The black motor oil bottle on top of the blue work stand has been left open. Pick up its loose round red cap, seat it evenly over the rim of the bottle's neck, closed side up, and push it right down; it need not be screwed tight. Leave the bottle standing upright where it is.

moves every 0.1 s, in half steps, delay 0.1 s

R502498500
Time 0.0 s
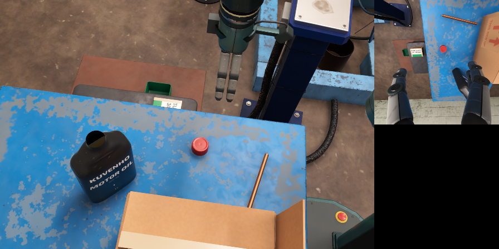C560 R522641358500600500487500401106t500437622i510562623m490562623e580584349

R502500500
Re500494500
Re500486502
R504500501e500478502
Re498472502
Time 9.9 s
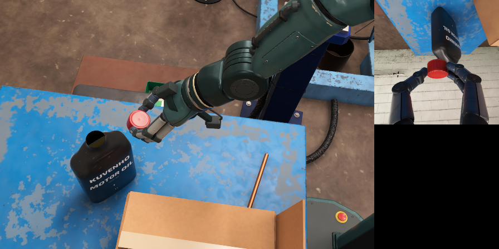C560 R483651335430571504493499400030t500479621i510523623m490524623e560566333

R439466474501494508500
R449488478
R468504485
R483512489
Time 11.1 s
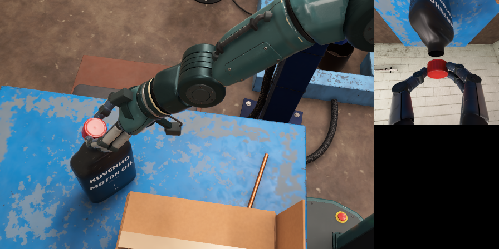C560 R467647328428569501498500400030t500479621i510523623m490524623e553571328

R499504504
R496502501500500498500
R494502501500500486500t500531484i500473489m500471488
R494502501498500475500
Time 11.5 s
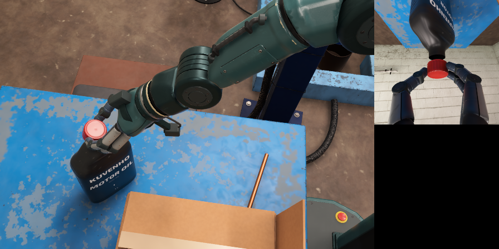C560 R467648328429570501498500400030t500479621i510523623m490524623e552572327

R496502499499500469500e482524475
R498504502499500469500
R500504502500500476500
R499504506501502482500
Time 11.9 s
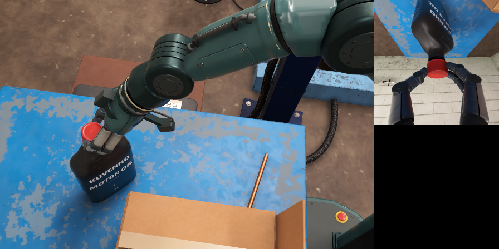C560 R466650328445583500498499400030t500478621i510523623m490524623e549576324

R501504506
hold
hold
R504498501
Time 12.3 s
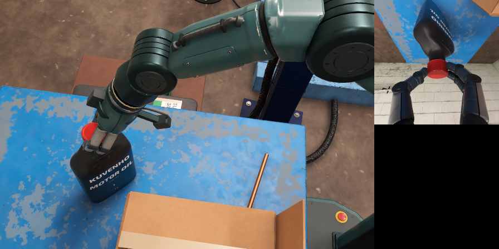C560 R465651329452588501497500400030t500479621i510523623m490524623e547579324

hold
R502504502
R502510502
R502514502
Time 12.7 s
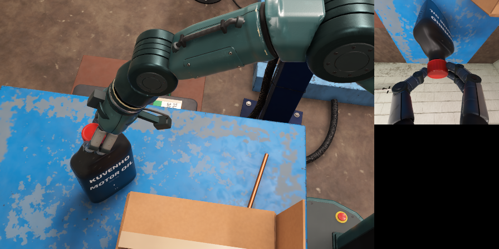C560 R466651328452588501497500400030t500479621i510523623m490524623e546579324

R502512502
R504508503
R502508502
hold
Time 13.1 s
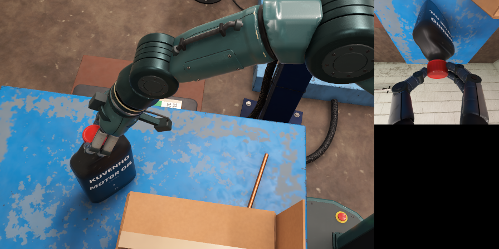C560 R466653328451587501497500400030t500478621i510522623m490524623e546580324

hold
R502506502t500524490i500480493m500478492
R502504502t500509497i500493498m500492498
R502500502t500499500i500501500m500501500
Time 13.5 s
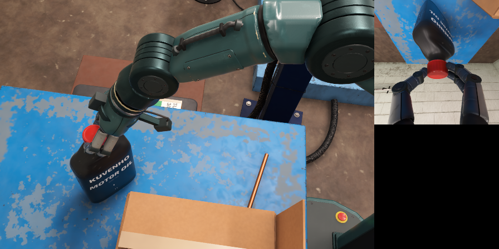C560 R466653328451587501497500400030t500478621i510522623m490524623e546580324

R502492500t500498500i500502500m500502500
R502472500t500497500i500503500m500503500
R504448503t500497500i500504500m500504500
R512424504t500487500i500512500m500511500
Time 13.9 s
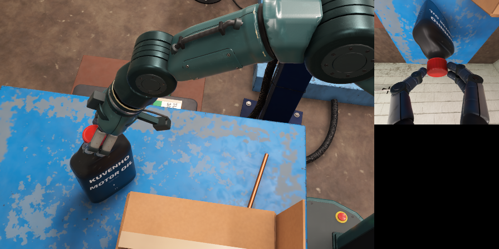C560 R465650328452588501497500400037t500475622i510525623m490526623e547579323

R518412503t500480500i500519500m500518500
R524422502t500475501i500525501m500524500
R526446502t500481500i500519500
R518472503t500489500
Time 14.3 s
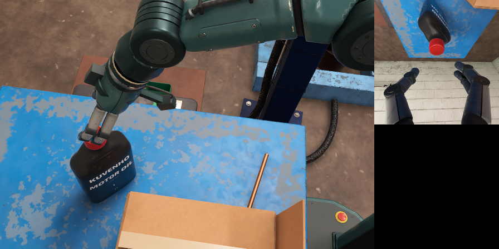C560 R468634328451587501497500400072t500456622i510543624m490543624e552572323

hold
hold
hold
hold
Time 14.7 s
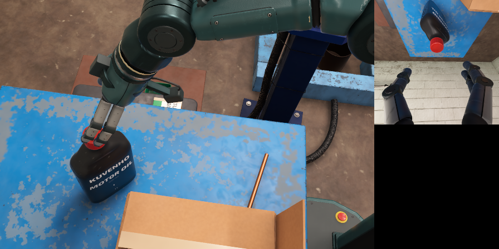C560 R470631328452588501497500400093t500446622i510554623m490553623e554570323

hold
hold
hold
R504498503
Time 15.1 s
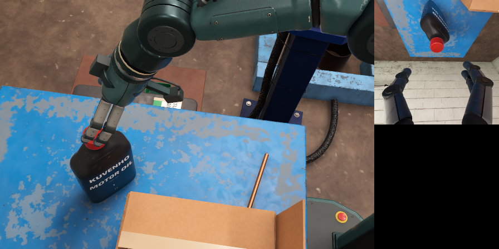C560 R470631328452587501497500400094t500445622i510554623m490553623e554570323

hold
hold
hold
hold
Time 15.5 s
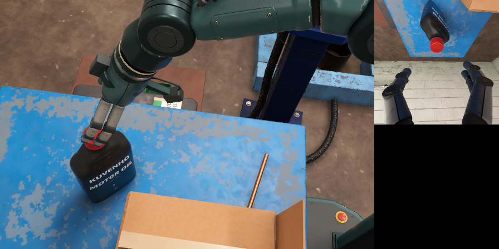C560 R470631328452587501497500400094t500445622i510554623m490553623e554570323

done
